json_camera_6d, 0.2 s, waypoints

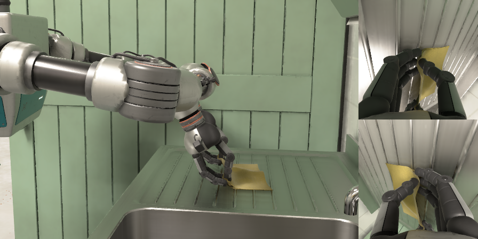R 109 143 1203, 48 86 14, -87 47 12, 1, tips 0 -9 146, 23 2 146, 0 10 148, -23 3 147. L 112 110 1392, 49 86 14, 87 -47 -11, 1, tips 0 10 146, 23 -3 146, 0 -9 148, -23 -2 147. Base. Camera 380, 1 -98 -18
{"right": {"position": [0.109, 0.143, 1.203], "rotation": [-0.038, 0.177, -0.983, -0.874, 0.470, 0.118], "gripper": 0.001, "thumb": [0.000, -0.009, 0.146], "index": [0.023, 0.002, 0.146], "middle": [0.000, 0.010, 0.148], "ring": [-0.023, 0.003, 0.147]}, "left": {"position": [0.112, 0.110, 1.392], "rotation": [0.032, -0.179, 0.983, 0.874, -0.473, -0.114], "gripper": 0.001, "thumb": [0.000, 0.010, 0.146], "index": [0.023, -0.003, 0.146], "middle": [0.000, -0.009, 0.148], "ring": [-0.023, -0.002, 0.147]}, "base": [0.000, 0.000, 0.000]}

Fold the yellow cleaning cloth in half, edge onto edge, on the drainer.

{"right": {"position": [0.106, 0.144, 1.204], "rotation": [-0.038, 0.175, -0.984, -0.876, 0.467, 0.117], "gripper": 0.000, "thumb": [0.000, -0.002, 0.143], "index": [0.023, 0.002, 0.146], "middle": [0.000, 0.005, 0.146], "ring": [-0.023, -0.002, 0.145]}, "left": {"position": [0.109, 0.111, 1.392], "rotation": [0.032, -0.179, 0.983, 0.875, -0.470, -0.114], "gripper": 0.000, "thumb": [0.000, 0.004, 0.143], "index": [0.023, -0.003, 0.146], "middle": [0.000, -0.003, 0.145], "ring": [-0.023, 0.001, 0.145]}, "base": [0.000, 0.000, -0.001]}
